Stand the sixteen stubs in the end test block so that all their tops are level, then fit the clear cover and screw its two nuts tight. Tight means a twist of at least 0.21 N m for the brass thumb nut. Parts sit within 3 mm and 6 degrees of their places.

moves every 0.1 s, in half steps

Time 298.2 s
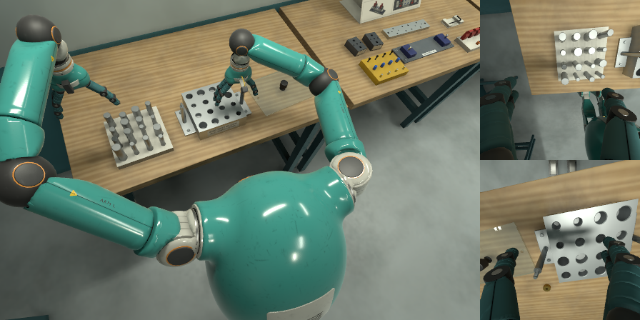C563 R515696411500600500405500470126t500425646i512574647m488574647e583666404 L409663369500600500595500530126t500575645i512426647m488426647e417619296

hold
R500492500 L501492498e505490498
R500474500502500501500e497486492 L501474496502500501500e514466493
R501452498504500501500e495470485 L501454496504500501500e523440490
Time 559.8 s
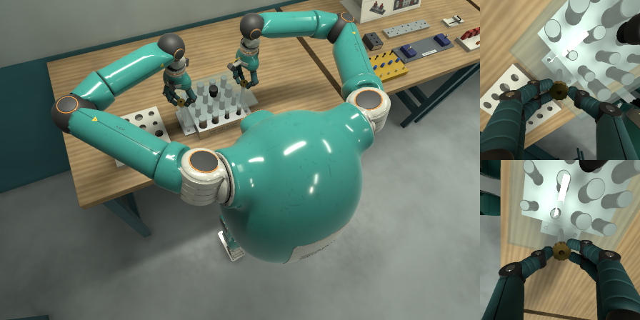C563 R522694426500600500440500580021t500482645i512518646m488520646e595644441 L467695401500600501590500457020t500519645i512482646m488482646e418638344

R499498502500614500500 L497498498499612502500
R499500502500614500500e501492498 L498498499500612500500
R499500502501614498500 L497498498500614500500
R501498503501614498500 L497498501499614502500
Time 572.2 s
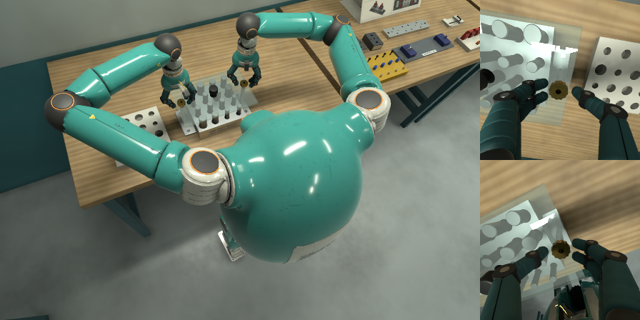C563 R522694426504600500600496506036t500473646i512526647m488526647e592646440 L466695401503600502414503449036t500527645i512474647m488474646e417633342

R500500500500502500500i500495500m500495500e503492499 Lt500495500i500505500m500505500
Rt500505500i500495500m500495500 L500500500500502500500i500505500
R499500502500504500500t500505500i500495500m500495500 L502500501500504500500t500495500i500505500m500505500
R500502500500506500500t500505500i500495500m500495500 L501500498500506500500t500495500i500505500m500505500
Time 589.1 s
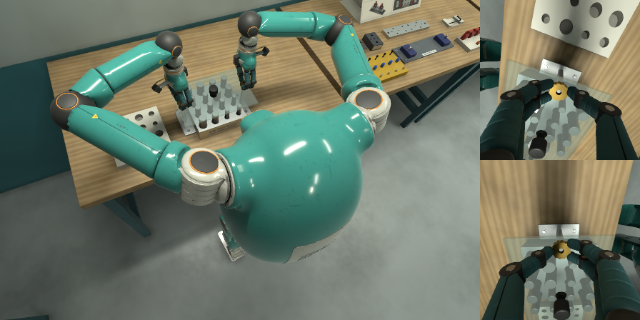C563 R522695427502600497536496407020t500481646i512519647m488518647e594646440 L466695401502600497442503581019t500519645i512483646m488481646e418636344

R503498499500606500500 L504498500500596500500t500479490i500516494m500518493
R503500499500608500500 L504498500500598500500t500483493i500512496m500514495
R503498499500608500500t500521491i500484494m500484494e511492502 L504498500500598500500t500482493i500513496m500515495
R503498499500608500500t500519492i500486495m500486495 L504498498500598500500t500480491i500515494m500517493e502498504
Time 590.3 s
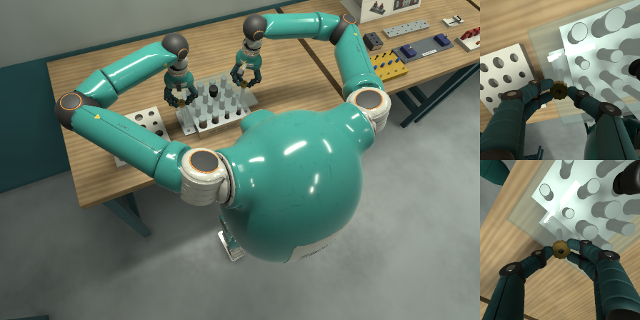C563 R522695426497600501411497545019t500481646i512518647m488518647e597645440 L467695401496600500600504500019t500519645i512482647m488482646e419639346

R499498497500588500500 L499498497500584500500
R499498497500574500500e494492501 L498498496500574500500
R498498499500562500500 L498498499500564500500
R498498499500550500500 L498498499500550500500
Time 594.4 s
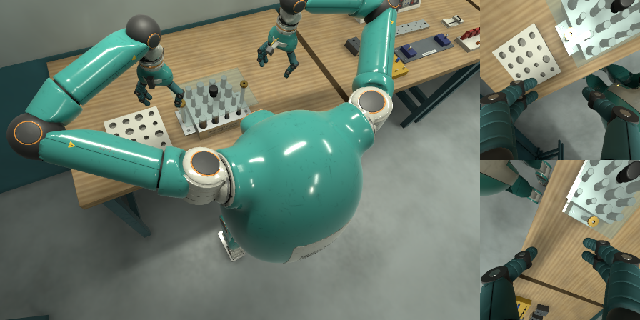C563 R545665417500600501417500556070t500456646i512543647m488543647e615623436 L458666378500600500599500487069t500544646i512457647m488457647e414622319

hold
R500500500
hold
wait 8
L500500500500498500500
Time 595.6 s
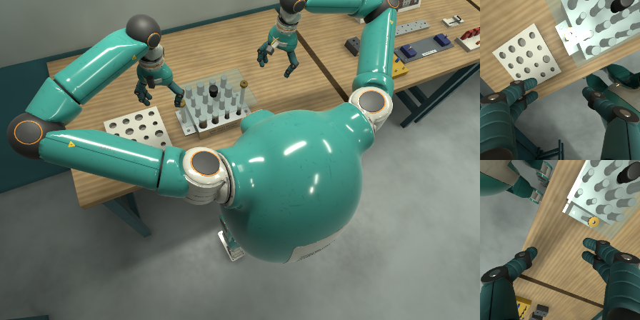C563 R545665417500600500417500556070t500456646i512543647m488543647e615623436 L458666378500600500599500487069t500544646i512457647m488457647e414622320

hold
hold
hold
hold
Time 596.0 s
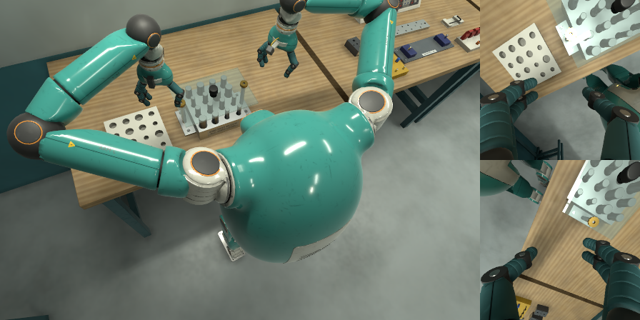C563 R545665417500600500417500556070t500456646i512543647m488543647e615623436 L458666378500600500599500488069t500544646i512457647m488457647e414622320

done
